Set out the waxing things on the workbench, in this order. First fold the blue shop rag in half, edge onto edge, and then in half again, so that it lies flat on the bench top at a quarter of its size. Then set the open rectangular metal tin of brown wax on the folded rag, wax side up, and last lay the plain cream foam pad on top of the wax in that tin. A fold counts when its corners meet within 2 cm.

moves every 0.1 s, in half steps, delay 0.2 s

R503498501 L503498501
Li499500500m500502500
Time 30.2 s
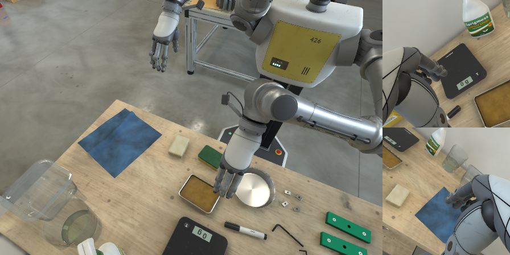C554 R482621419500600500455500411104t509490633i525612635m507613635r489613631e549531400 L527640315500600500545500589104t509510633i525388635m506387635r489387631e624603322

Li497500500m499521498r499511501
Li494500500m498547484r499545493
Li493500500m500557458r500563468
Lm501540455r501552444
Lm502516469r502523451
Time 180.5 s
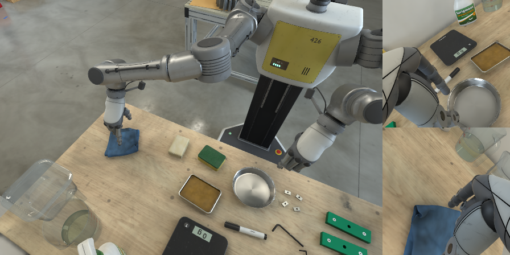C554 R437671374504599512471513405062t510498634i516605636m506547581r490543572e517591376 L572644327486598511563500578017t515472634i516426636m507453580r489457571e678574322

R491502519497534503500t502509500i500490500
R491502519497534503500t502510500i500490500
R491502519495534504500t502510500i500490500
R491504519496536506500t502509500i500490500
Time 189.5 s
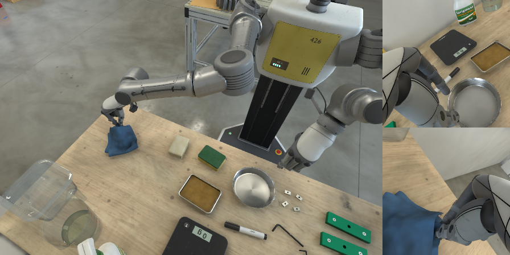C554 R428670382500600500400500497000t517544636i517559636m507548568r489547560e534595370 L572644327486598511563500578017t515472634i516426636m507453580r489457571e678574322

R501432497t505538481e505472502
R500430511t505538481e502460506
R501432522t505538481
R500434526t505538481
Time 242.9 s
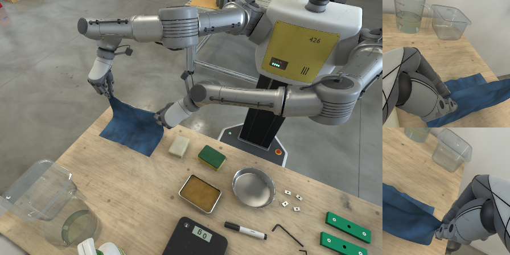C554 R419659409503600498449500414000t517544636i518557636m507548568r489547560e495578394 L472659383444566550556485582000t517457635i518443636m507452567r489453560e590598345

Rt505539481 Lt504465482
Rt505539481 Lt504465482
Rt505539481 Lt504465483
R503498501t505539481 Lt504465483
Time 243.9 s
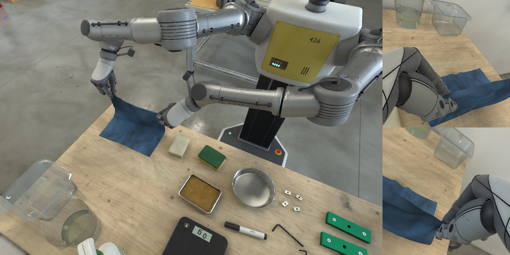C554 R420660410503600498449500414000t517544636i518557636m507548568r489547560e494579394 L472661384445566550556485582000t517457635i518443636m507452567r489453560e590598345

Rt505539481 Lt504465483
Rt505539481 L503498501t504465483
R499502492502498499500t505539481 L499502494t504465482
R494510481506498498500t505539481 L496510485t504465482
R488518466511496495500t505539481 L491518473502500499500t504465483
R484524457515496494500t505539481 L486526462502498499500t504465483
R481528450517496493500t505539481 L482530458t504465483
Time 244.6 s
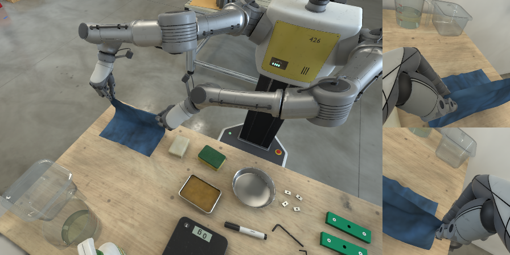C554 R418663407505600502451505413000t517544636i518557636m507548568r489547560e494583392 L471663381445567550556484582000t517457635i518443636m507452567r489453560e590601345

R479532446517496493500t505539481e496552491 L481532456502498499500t504465482
R476536445517494493500t505539481e490556498 L483534455t504465482
R477538447518494492500t505539481e484562503 L484538457500498500500t504465483
R481542450520494491500t505539481e482564508 L484542459499498498500t504465483
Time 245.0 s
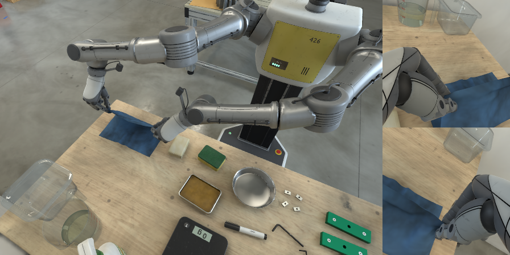C554 R413670396511598515455519413000t517544636i518557636m507548568r489547560e494593390 L466670371445566551555483582000t517457635i518443636m507452567r489453560e589608346

R481546451520494491500t505539481 L484544459t504465483
R483544460515494494500t505539481 L488544468500498500500t504465482
R489538470509496496500t505539481 L491536473t504465482
R494528481506498498500t505539481 L496528485t504465483
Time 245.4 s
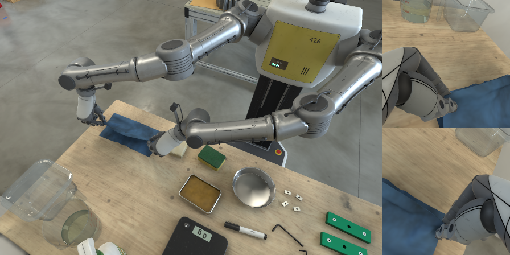C554 R409678387517594528460533415000t517544636i518557636m507548568r489547560e491602392 L463679363446567550554482582000t517457635i518443636m507452567r489453560e588617348

R497518488t505539481 L500520489t504465483
R499508494501500502500t505539481 L503510497t504465483
Rt505539481 L504502500500498500500t504465482
Rt505539481 Lt504465482
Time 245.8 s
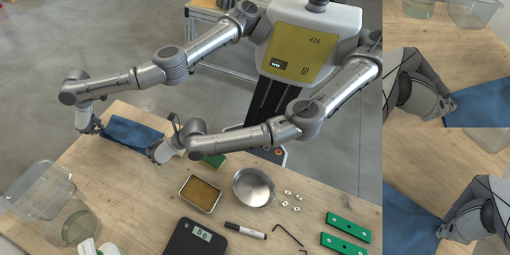C554 R407685383519593533462538416000t517544636i518557636m507548568r489547560e487610395 L461685360446567550554482582000t517457635i518443636m507452567r489453560e587625351

Rt505539481 L505496502t504465483
Rt505539481 Lt504465483
Rt505539481 Lt504465483
Rt505539481 Lt504465482
Rt505539481 L504494505t504465482
Rt505539481 Lt504465483
Rt505539481 Lt504465483
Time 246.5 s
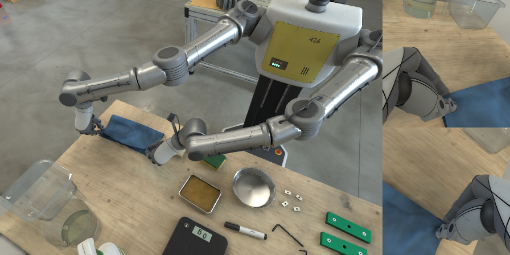C554 R407685383518593533461537416000t517544636i518557636m507548568r489547560e488611395 L461685359445567550553482583000t517457635i518443636m507452567r489453560e586625352

Rt505539481 Lt504465483
Rt505539481 Lt504465482
Rt505539481 Lt504465482
Rt505539481 Lt504465483
Rt505539481 Lt504465483
Rt505539481 Lt504465483
Rt505539481 Lt504465482
Rt505539481 Lt504465482
Rt505539481 Lt504465483
Rt505539481 Lt504465483
Rt505539481 Lt504465483
Rt505539481 Lt504465482
Rt505539481 Lt504465482
Rt505539481 Lt504465483
Rt505539481 Lt504465483
Rt505539481 Lt504465483
Rt505539481 Lt504465482
Rt505539481 Lt504465482
Rt505539481 Lt504465483
Rt505539481 Lt504465483
Rt505539481 Lt504465483
Rt505539481 Lt504465482
Rt505539481 Lt504465482
Rt505539481 Lt504465483
Rt505539481 Lt504465483
Rt505539481 Lt504465483
Rt505539481 Lt504465482
Rt505539481 Lt504465482
R504498500t505539481 L504500500t504465483
R502506499t505539481 L506508498499500503500t504465483
R502510499501500497500t505537482i507466482 L506514498t504467484i507534482m500500501
Rt503522490i504480491m500499504r500498504 Lt502480491i504520490m500501504r500502504
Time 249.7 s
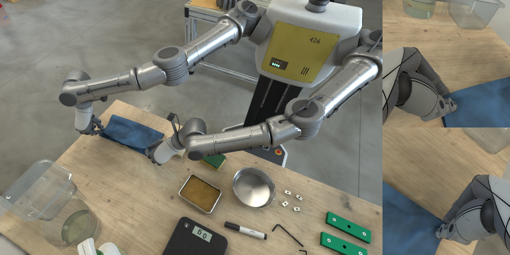C554 R407685382518593533461537416000t517544636i518557636m507548568r489547560e487611395 L461686359445567550553482583000t517457635i518443636m507452567r489453560e586625352

Rt499501497i500500498m500499506r500499507 Lt499500498i500500498m500502508r500501507
Rt498490499i498513501m500498509r500498509 L505496502t498510500i499490499m500500507r500502509
Rt498489499i498513500m500500507 Lt498512500i499489499m500500504r500502507
R504498500i499510500m500500505r500498504 Lt498511501m500500502
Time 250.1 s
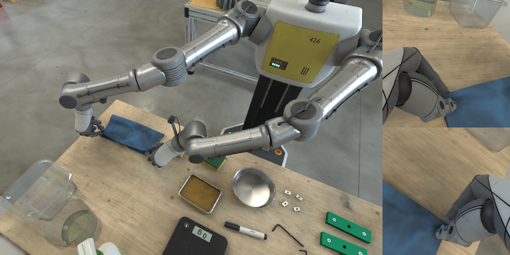C554 R407686382519592533462538416000t517543634i518558635m507547573r489545566e487612396 L461688359445567550553483583000t517457633i518441635m507453574r489455566e586627352

Rt500497500i500502499r500499502 Lt499503500i499497500m500500502
Rm500500502 Li500500501m500500502
R502494499m500500501 L504494498m500500502
R498490490 L502488488m500500502
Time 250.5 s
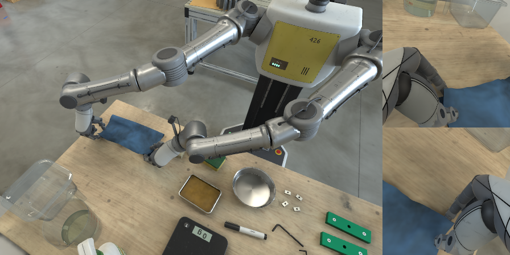C554 R407687382519592533462538416009t516533634i517568635m507547580r489543571e486612396 L461688359445567550553483583009t516468634i516431635m507453577r489457571e586627352

R492482482 L500480480m500500502
R489470479 L502470475
R488460481 L508460473
R491458489 L512458477
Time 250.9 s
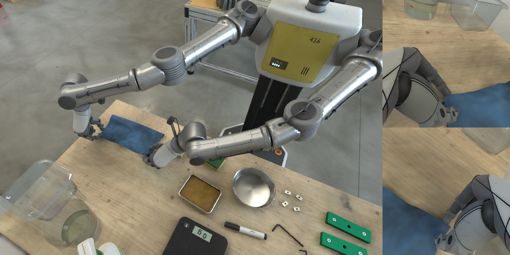C554 R405684379520592533462538416008t516533634i517568635m507547580r489543571e484612399 L460685355445567550553482583008t516467634i517432636m507453580r489457571e587627352

R495462493 L513462486
R498470496 L510470493
R501480497 L509480496
L506490498
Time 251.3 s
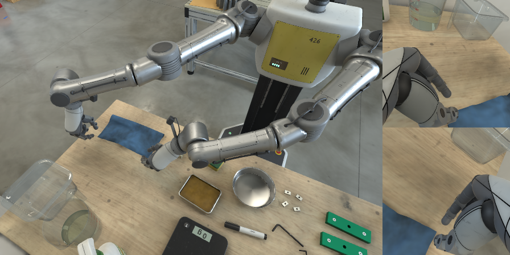C554 R403677376519592533462538416008t516533634i517568635m507547580r489543571e481609402 L461678351445567549553483583008t516467634i517432636m507453580r489457571e589623348

L504494500
R505496502
hold
hold
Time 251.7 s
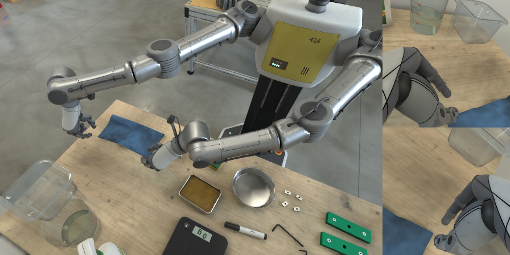C554 R402675376519592533462538416008t516533634i517568635m507547580r489543571e481608402 L461676350445567550553483583008t516467634i517432636m507453580r489457571e589622348

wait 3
R508496503i500501501
Rt499493501i500510502m499501505r500499503
Rt496478503i502524503m498510531r500499520
Rt495469501i505534500m498538550r498522550
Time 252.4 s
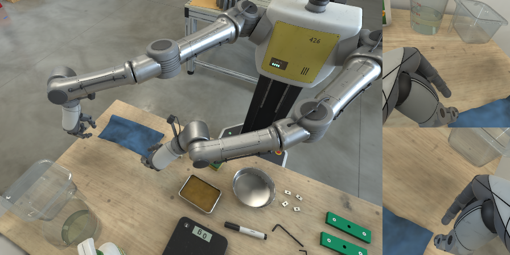C554 R403675376519592533462538416011t515532635i517571636m507547582r489543572e482608401 L461676350445567550553483583008t516467634i517432636m507453580r489457571e589622348

Rt495468498i504529498m500561544r498551555
R503498503t497477496i506520497m502553521r499563535
Rm502525503r502547509
Rm501510499
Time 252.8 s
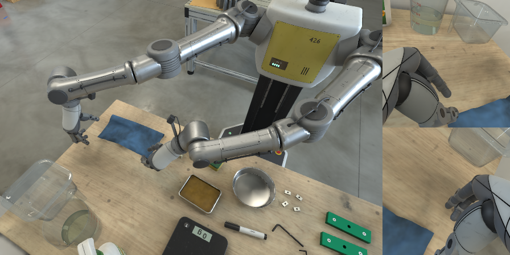C554 R403675376519592533462538416095t509495634i522609636m506603636r487589633e481608402 L461676350445567550553483583008t516467634i517432636m507453580r489457571e589622348

Rm500504500r501510498
R508496503498498501500t500503500i500499500m500496500r500499499 L512492502498500501500
R514494503496492502500t501507501i500496500m500490500r500493499 L526482495
R520492502496484500500t501509501i500494500m500488500r500490500 L544468490496500502500
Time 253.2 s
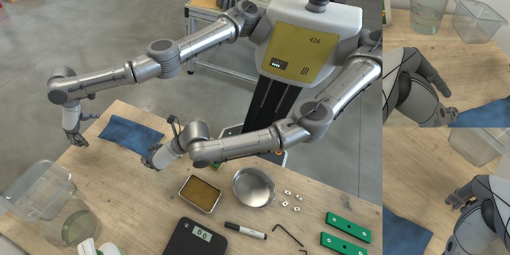C554 R403675376519593533462538415103t509491633i524609636m506611635r489611631e482608401 L462676350445567549553483583008t516467634i517432636m507453580r489457571e589622347

R525492502495476498500t502510500i501495498m500489500r500490500 L561458485496500500500
R528492505493470499500t502510500i501496498m500490500r500490500 L573450482493502499500
R532492508491468499500t502509500i500495499m500489500r500489500e504488494 L581448481493502499500
R534492507490466498500t502509500i500493500m500489500r500489500e504484498 L585446481495502498500
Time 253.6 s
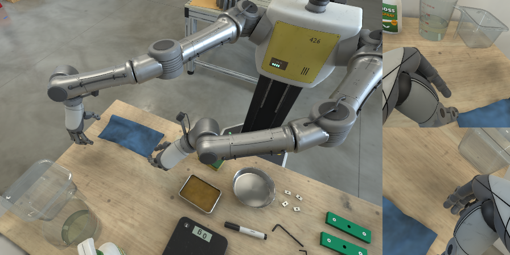C554 R406675376515594532474535410081t511502634i525600636m506597635r489599631e483607399 L470670347444568547553486584008t516467634i517432636m507453580r489457571e596614340

R534494507492466497500t502510500i500491500m500495500r500494500 L590448481495502498500
R531494506492466497500t501509500i500490500m500495500r500495500 L594456481495502498500
R531496506492466497500t501503500i500495500r500496500 L597462482495504498500
R533498506490466498500t500503500i500495500m500498500 L599470482495504498500
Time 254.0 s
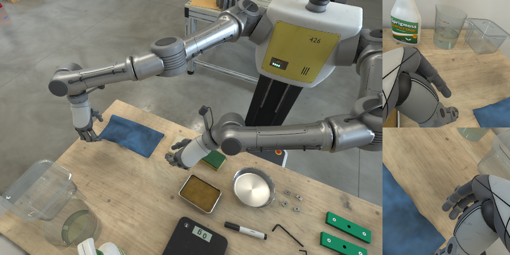C554 R411674377509595529498529404059t513514634i525592635m506586635r489588631e486603397 L488659342444570544553490584008t516467634i517432636m507453580r489457571e610600329

R533498506490466498500t500501500i500499500 L600478483495502498500
R531498506492466497500t500508499i500495500m500498500 L600482485
R532500508491466495500t500501500i500498500m501500500 L601484487497502499500
R531502506491466495500t500499500i500498500m500501500 L601484487497502497500
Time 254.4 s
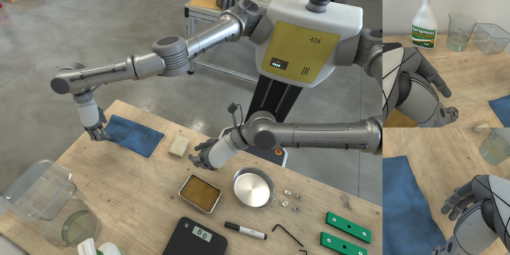C554 R418674378503597523526522406050t513519634i525586635m506583635r489584631e488601395 L510654338445572541554493584008t516467634i517432636m507453580r489457571e634591320

R531502506490466498500m500501500 L603484486495502498500
R531504506490466498500 L602486484
R531504506492466497500e499504503 L602486484497504499500
R532506508492466497500 L602486484497504497500
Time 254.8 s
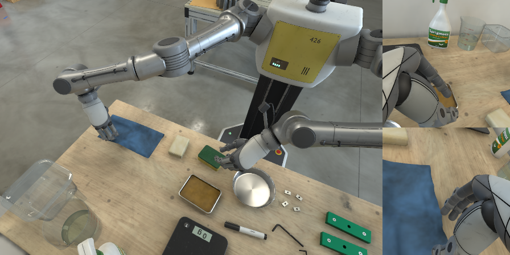C554 R423675379500599517546515413049t513518634i525584635m507584635r489584631e489601394 L528651335445574539555496584008t516467634i517432636m507453580r489457571e649588317

R532506508492466497500 L600484485495502498500
R531506506492466497500 L600484485e596472515
R529506507492466497500 L602486484497502499500
R529506507490466498500 L596486485497502499500
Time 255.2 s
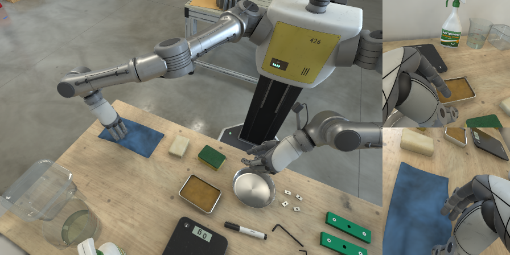C554 R430677380498599510569508428050t513518634i525584635m507584635r489584631e490602393 L552647331446575537555498583008t516467634i517432636m507453580r489457571e675583319

R529508507490466498500 L582488489497502499500
R528506505492468497500 L566490491497502499500
R524506505495472498500 L548494495
R518504506495478498500 L532496497
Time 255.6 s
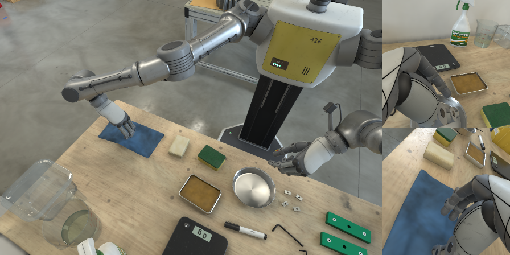C554 R435679381498600503585503447050t513518634i525584635m507584635r489584631e492604391 L569645328446576536556501583008t516467634i517432636m507453580r489457571e692580325

R513504505495484498500
R511502504497490499500 L503498503
hold
R503498501500498500500
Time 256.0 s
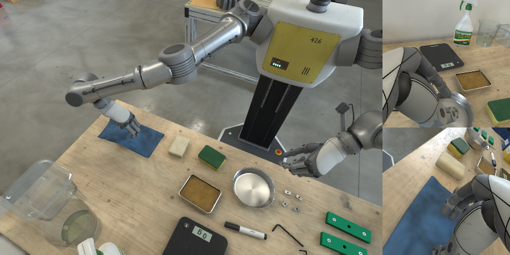C554 R438680381499600499591501458050t513518634i525584635m507584635r489584631e493605390 L573644327447576536556500583008t516467634i517432636m507453580r489457571e696579327

hold
hold
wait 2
R499498503 L499500503
R499500503 L499502503
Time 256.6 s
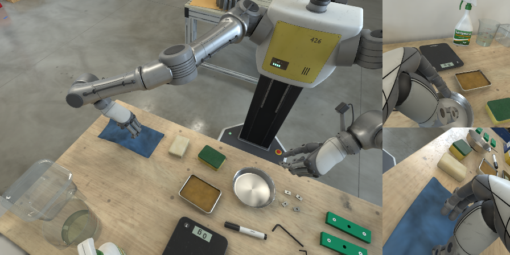C554 R438680381499600499591501459050t513518634i525584635m507584635r489584631e493605390 L573644327447576536556500583008t516467634i517432636m507453580r489457571e696579327

R499500503
hold
hold
hold
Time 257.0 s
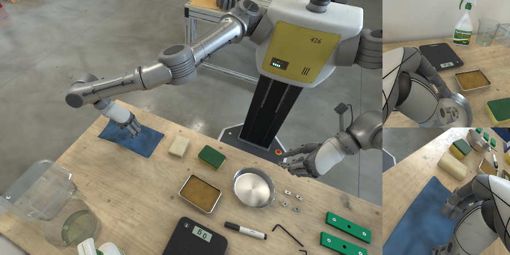C554 R438680381499600500591501459050t513518634i525584635m507584635r489584631e492606390 L572645327447576536556500583008t516467634i517432636m507453580r489457571e696579326

R503506501
R503516501
R502524504502500499500
R502524504
R501518502499500498500
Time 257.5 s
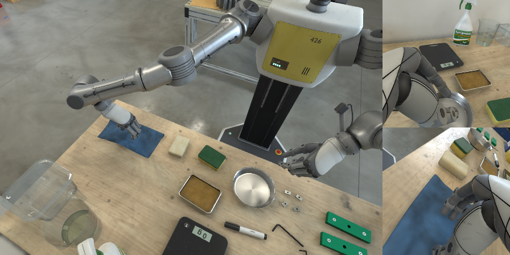C554 R438684381499600500591501459050t513518634i525584635m507584635r489584631e492608391 L573645327447576536556500583008t516467634i517432636m507453580r489457571e696579326

R503512501
R501506502
hold
hold
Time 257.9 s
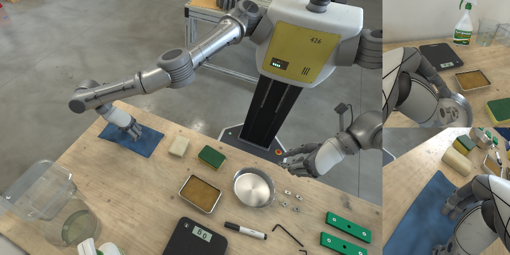C554 R438687381500600500591500459050t513518634i525584635m507584635r489584631e491610392 L572645327447576536556500583008t516467634i517432636m507453580r489457571e696579326

hold
R503498503
R503502503
R503504501501500502500
R503504501
R501504502
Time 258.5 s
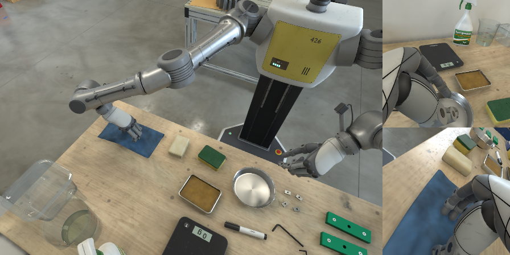C554 R438687381500600500591500459050t513518634i525584635m507584635r489584631e491611392 L572645327447576536556500583008t516467634i517432636m507453580r489457571e696579326

R501504502
hold
R501504502
Rt501503500i500497500m500497500r500497500
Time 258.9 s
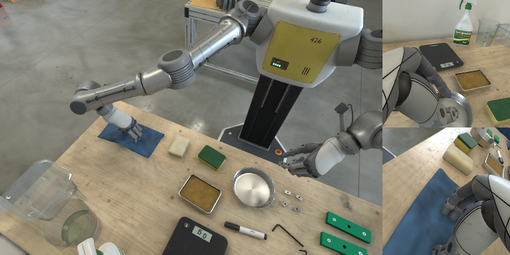C554 R438688381500600500591500459050t513518634i525584635m507584635r489584631e491611392 L573645327447576536556500583008t516467634i517432636m507453580r489457571e696579326

Rt501505500i500495500m500496500r500495500
Rm500496500r500495500 L499498503
R502506504t501504500i500495500m500496500r500495500
Rt501504500i500495500m500496500r500495500
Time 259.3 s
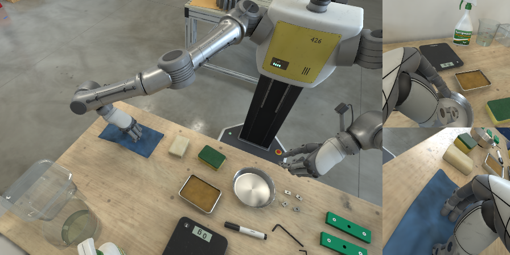C554 R438688381500600500591500459044t514521634i525581635m507581635r489581631e491611392 L573645327447576536556500583008t516467634i517432636m507453580r489457571e696579326

R502504504i500495500m500496500r500495500
R499504503t501504500i500495500m500496500r500495500
Rt501504500i500495500m500496500r500495500
Rt501504500i500495500m500496500r500495500
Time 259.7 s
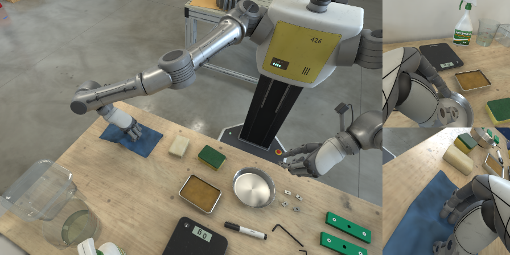C554 R438688381500600500591500459036t514524634i525576635m507575635r489574631e491611392 L573645327447576536556500583008t516467634i517432636m507453580r489457571e696579326

Rt501504500i500495500m500496500r500495500
R502506504t501504500i500495500m500496500r500495500
Rt501504500i500495500m500496500r500495500
Rt501505500i500495500m500496500r500495500
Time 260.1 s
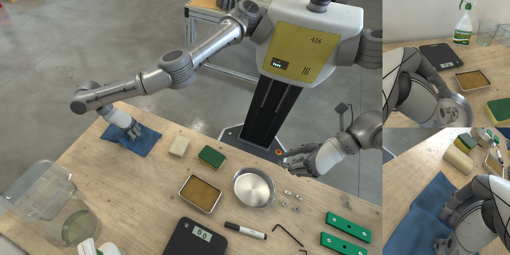C554 R438688381500600500591500459028t515528634i525572635m507571635r489568631e491611392 L572645327447576536556500583008t516467634i517432636m507453580r489457571e696579326

Rt501505500i500495500m500496501r500495500
Rt501505500i500494500m500496501r500495500
Rt501505500i500494500m500495500r500495500
Rt501505500i500494500m500495500r500495500
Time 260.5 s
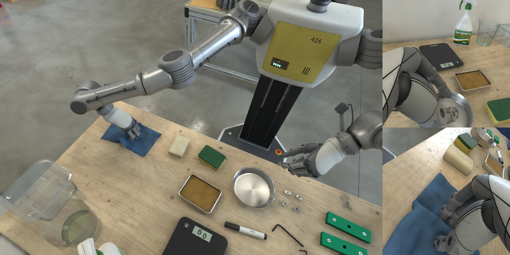C554 R438688381500600500591500459016t516533634i525565636m507565635r489561631e491611392 L573645327447576536556500583008t516467634i517432636m507453580r489457571e696579326

Rt501505500i500494500m500495500r500495500
Rt501505500i500494500m500495500r500495500
Rt501506500i500493500m500494500r500495500
Rt501506500i500493499m500495500
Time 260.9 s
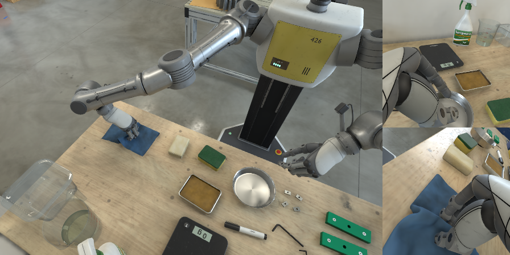C554 R438688381500600500591500459006t516537635i525559636m507560635r489555632e491611392 L573645327447576536556500583008t516467634i517432636m507453580r489457571e696579326

Rt501506500m500494500
Rt501508498i499495499m500497499
Rt503522492i496487495m499493497
Rt504535484i494481491m499489494 L499500503
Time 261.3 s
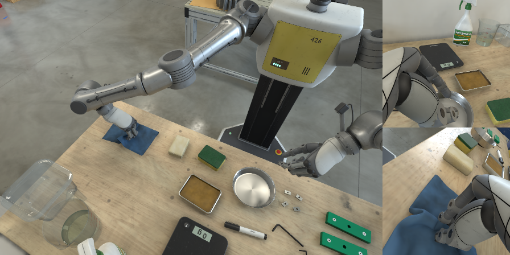C554 R438688381499600500591501459000t517539636i526555636m507555636r489551632e492611391 L573645327447576536556500583008t516467634i517432636m507453580r489457571e696579326

R499506503t505538482i494479490m499488494
Rt505538482
Rt505537482
Rt505537482
